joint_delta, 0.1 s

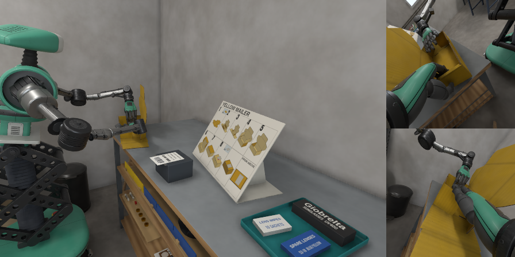R joints 49 58 -50 95 127 -53 -69, 495 -136 790, -2 49 -87, 26 84 47, 28, tips 49 105 74, 27 143 96, 5 153 102, -18 145 98, -39 121 88. L joints 70 29 -48 71 91 -91 -71, 565 112 816, -1 0 -100, 23 97 0, 21, tips 17 -51 118, 21 -86 126, 4 -88 125, -12 -87 122, -27 -88 110. Torso joints 175. Base. Camera 114 -1310 1224, 54 79 -29, 83 -56 4

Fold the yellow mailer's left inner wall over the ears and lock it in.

R498497499493501498499501t499499501i500500500r500500500l499503495 L500498499499498501501484t501489495i500515499m500506500r500504500l500499500 B500500500
